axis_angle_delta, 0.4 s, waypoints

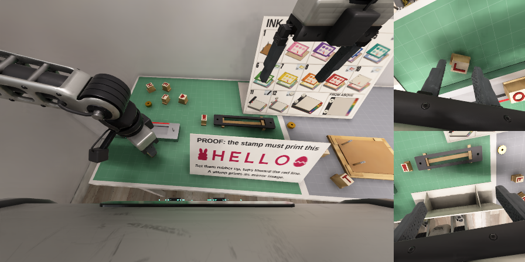R 349 -202 245, 0 0 -100, 0 -100 0, 110. L 273 153 45, 0 0 -100, 63 78 0, 42. Base. Head 0 59. Camera 108 0 418, 52 0 -86, 0 -100 0

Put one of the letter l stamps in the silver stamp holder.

right position: 0.0 0.0 0.0
left position: 0.2 -0.1 -1.8; rotation: -0.22 -0.71 -0.67 0.1
base: 0.0 0.0 0.0
